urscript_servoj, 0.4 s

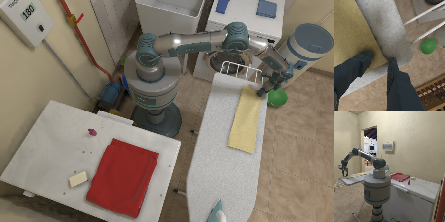R joints -102 66 59 6 49 53, -148 724 51, -10 9 -99, -71 69 13, 38. Torso joints 280. Camera 620 270 1092, -38 -10 -92, -31 95 2
servoj([-1.7863, 1.1568, 1.0285, 0.1020, 0.8514, 0.9239])
rq_move(147)
set_torso([0.280])

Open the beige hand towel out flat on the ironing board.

servoj([-1.7739, 1.1273, 1.1129, 0.1436, 0.7674, 0.8780])
rq_move(175)
